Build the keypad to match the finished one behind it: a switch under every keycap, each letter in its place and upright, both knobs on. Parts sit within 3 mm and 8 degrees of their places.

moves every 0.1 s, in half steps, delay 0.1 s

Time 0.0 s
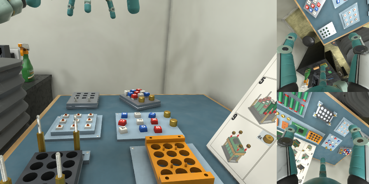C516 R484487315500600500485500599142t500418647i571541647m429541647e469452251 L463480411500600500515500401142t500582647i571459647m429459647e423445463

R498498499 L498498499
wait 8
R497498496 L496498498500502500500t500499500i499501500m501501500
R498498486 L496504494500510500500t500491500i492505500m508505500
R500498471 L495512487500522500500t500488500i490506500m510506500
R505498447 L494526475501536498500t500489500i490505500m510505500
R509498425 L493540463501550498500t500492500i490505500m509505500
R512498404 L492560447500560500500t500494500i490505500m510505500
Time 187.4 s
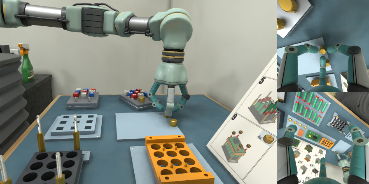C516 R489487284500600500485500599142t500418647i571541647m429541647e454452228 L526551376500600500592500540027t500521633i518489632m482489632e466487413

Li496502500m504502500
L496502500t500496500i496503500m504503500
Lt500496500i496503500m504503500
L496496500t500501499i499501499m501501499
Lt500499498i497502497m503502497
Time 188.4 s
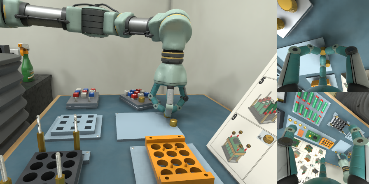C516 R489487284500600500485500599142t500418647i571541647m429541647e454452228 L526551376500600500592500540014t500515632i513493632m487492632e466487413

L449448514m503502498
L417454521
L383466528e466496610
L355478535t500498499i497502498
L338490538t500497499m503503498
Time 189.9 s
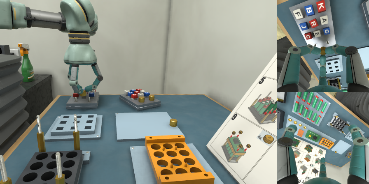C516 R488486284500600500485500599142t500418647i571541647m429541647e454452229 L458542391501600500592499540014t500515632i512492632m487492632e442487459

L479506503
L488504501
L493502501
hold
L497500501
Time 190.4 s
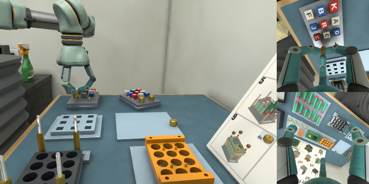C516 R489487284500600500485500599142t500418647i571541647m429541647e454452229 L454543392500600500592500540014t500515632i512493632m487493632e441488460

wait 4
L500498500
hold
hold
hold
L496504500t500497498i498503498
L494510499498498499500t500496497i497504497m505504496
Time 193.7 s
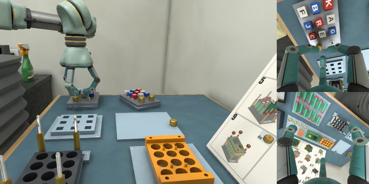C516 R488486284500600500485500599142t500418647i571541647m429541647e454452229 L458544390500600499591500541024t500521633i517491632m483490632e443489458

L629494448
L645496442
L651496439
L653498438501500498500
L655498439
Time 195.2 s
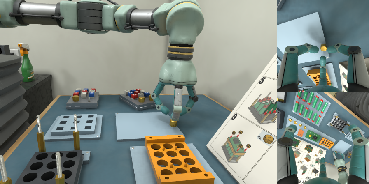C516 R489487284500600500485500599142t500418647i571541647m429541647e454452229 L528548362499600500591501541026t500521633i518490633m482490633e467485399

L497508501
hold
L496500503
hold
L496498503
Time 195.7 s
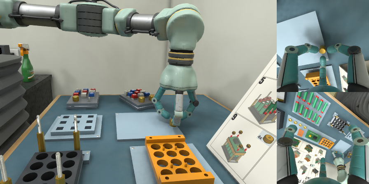C516 R489487284500600500485500599142t500418647i571541647m429541647e454452229 L528550362500600500591500541026t500521633i518490633m482490633e467487398

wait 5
L494496504
hold
hold
hold
hold
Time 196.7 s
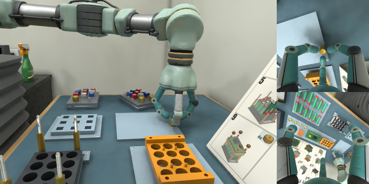C516 R489487284500600500485500599142t500418647i571541647m429541647e454452229 L528550362500600500591500541026t500521633i518490633m482490633e467487399

L495502502t500494500i496502500m504502500
L493508501
Lt500495500i496502500m505503500
L495502502t500496500i496502500m505503500
Lt500501500i496502500
Lt500500499i498501499m502501498
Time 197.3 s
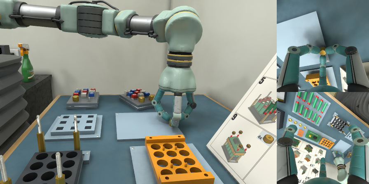C516 R489487284500600500485500599142t500418647i571541647m429541647e454452229 L528552362500600500591500541016t500515633i514492633m486492633e467487399

Lt500498498i496502497m504503496
Lt500496498i495503496m505503496
L496490500t500497498i497502497m504502497
L495482502
L488466506m503502498
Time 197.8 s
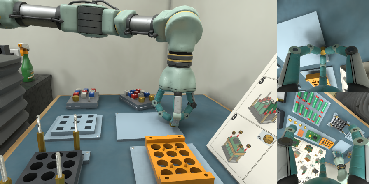C516 R489487284500600500485500599142t500418647i571541647m429541647e454452229 L528551362500600500591500541014t500515632i513493632m487493632e467487399

L477452511
L454448522i496502497m504503497
L427452536e489484599
L398466551
L378480562
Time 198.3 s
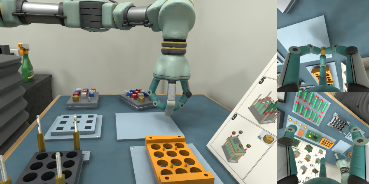C516 R489487284500600500485500599142t500418647i571541647m429541647e454452229 L521543365501600500591499541014t500516632i513493632m487493632e466483414

L359490568
L349494572
L342496576
L342496578
L350498573t500497498i497502498
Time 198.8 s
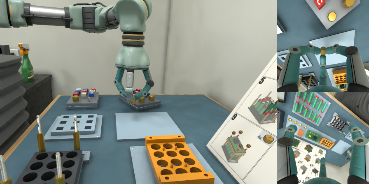C516 R489487284500600500485500599142t500418647i571541647m429541647e454452229 L497541377501600500591499541014t500516632i513493631m487493632e458484437

L364498568
L385502556
L404504548
L426506534
L446506525
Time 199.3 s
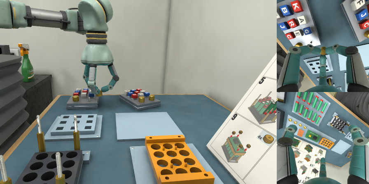C516 R488486284500600500485500599142t500418647i571541647m429541647e454452229 L471541390501600500591499541014t500516632i513493631m487493632e445485456

L465506514
L480506510
L489504504
hold
L497500501
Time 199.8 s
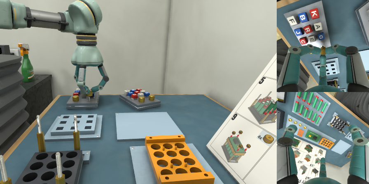C516 R489487284500600500485500599142t500418647i571541647m429541647e454452229 L464543393500600500591500541014t500516632i513493631m487493632e441487460

Lm503504497
hold
hold
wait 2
L500498500i498502499
hold
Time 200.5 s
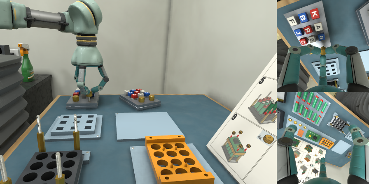C516 R489487284500600500485500599142t500418647i571541647m429541647e454452229 L464543394500600500591500541014t500516632i513493631m487493632e441487460

hold
L498498499
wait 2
L496504500t500495497i497503498m504504497
L496510500t500494496i495505496m506506495
L496516500500502500500
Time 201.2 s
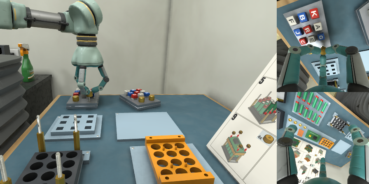C516 R489487284500600500485500599142t500418647i571541647m429541647e454452229 L464543393500600500591500541014t500516632i513493632m487493632e441487460

L496516500t500493496i494505496m507507495
L497516501
L498516499
L498512499
L497508501
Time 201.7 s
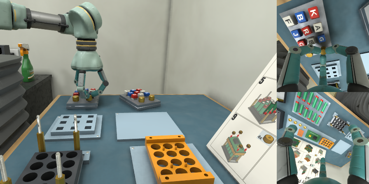C516 R489487284500600500485500599142t500418647i571541647m429541647e454452229 L463547393500600500592500540014t500516632i513494632m487493632e441489460

hold
hold
L497502501
L497498501
L497496501
hold
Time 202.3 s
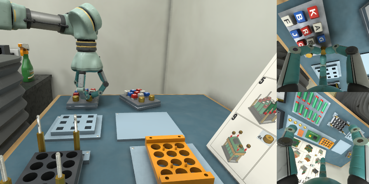C516 R489487284500600500485500599142t500418647i571541647m429541647e454452229 L463547393500600500592500540014t500516632i513494631m487493632e441489460

hold
L497496501t500494496i496503498m505505495
L497492501t500498499i499501500m502502499
L497486501t500501500i501500500m499500500
L499478502t500502500i502499500m498499500
L499478502t500504500i503498500m497498500
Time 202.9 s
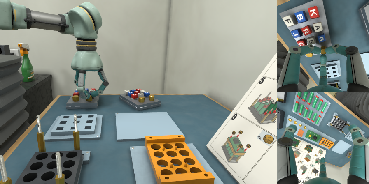C516 R489487284500600500485500599142t500418647i571541647m429541647e454452229 L463546393500600500592500540014t500517633i513494631m487494633e441489460

L499480502t500505500i504497500m495496500
L497486501i504497501
Li503497501
hold
hold
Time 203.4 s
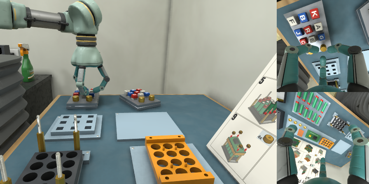C516 R489487284500600500485500599142t500418647i571541647m429541647e454452229 L463543393500600500592500540026t500522633i518490632m482490633e441487460

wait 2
L498492508t500494500i496502500m505502500
L497486521
L497484543t500495500i496502500
L495488562t500496500i496502500m505503500
L494496573t500496500i496502500m504503500
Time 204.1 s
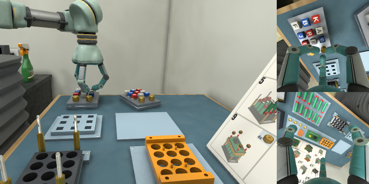C516 R489487284500600500485500599142t500418647i571541647m429541647e454452229 L463542397500600500592500540017t500516633i515492632m486492633e439486462

L493504572t500496500i496502500m504503500
L494512555t500496500i496503500m505503500
L496516536t500496500i496503500m505502500
L499516517t500495500i496503500m505502500
L498514508t500495500i495502500m504503500
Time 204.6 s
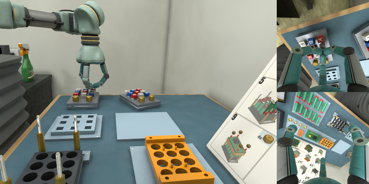C516 R488486284500600500485500599142t500418647i571541647m429541647e454452229 L463544408500600500592500540003t500510633i509495633m493496633e430486470

L497512501t500495500i495502500
L497512501t500498498i497502498m504502497
L498510499t500495496i493504495m508505494
L498510499t500493494i490506492m511506491
Lt500492495m511506492
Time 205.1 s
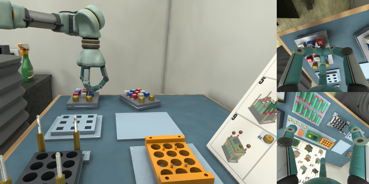C516 R488486284500600500485500599142t500418647i571541647m429541647e454452229 L463546409500600500592500540000t500507633i507496633m494497634e429487471

L499504502m511506492
L499494502
L497486501
L485484499
L470486497
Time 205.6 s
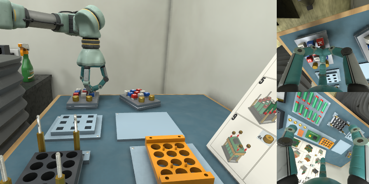C516 R489487284500600500485500599142t500418647i571541647m429541647e454452229 L463546409500600500592500540000t500506633i506497633m495496633e429487471

L461492495
L461496495
L473500496
L486504498
L494506499
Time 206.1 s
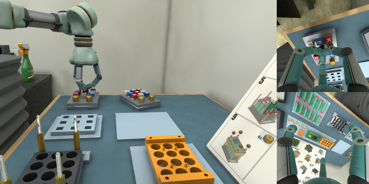C516 R488486284500600500485500599142t500418647i571541647m429541647e454452229 L457545408500600500592500540000t500506633i506497633m495496633e427487472

L496506498
hold
L498500499
hold
hold
